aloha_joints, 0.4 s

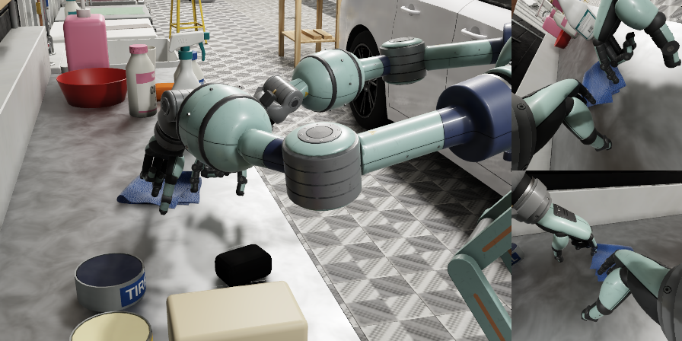R joints 81 -9 -91 61 -117 43 -104, 587 277 937, -18 52 -83, 97 25 -6, 53, tips 15 0 124, 15 93 125, 7 44 74, -10 40 66. L joints 72 58 -71 85 76 -57 -20, 646 375 938, 12 26 -96, -77 64 7, 53, tips 15 0 124, 15 -93 125, 6 -44 74, -10 -40 66. Torso joints 393. Camera -75 1180 1419, 50 -78 -37, -85 -53 -1
[1.264, 1.021, -1.234, 1.485, 1.318, -0.997, -0.344, 0.56, 0.015, 0.000, 0.124, 0.015, -0.093, 0.125, 0.006, -0.044, 0.074, -0.010, -0.040, 0.066, 1.415, -0.153, -1.584, 1.057, -2.038, 0.756, -1.812, 0.56, 0.015, 0.000, 0.124, 0.015, 0.093, 0.125, 0.007, 0.044, 0.074, -0.010, 0.040, 0.066, 0.393]

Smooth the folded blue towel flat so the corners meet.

[1.253, 1.046, -1.234, 1.557, 1.296, -1.002, -0.288, 0.55, 0.015, -0.001, 0.124, 0.015, -0.094, 0.125, 0.006, -0.044, 0.074, -0.010, -0.040, 0.067, 1.413, -0.139, -1.585, 1.076, -2.040, 0.758, -1.808, 0.55, 0.015, 0.000, 0.124, 0.015, 0.094, 0.125, 0.006, 0.043, 0.073, -0.010, 0.040, 0.066, 0.394]
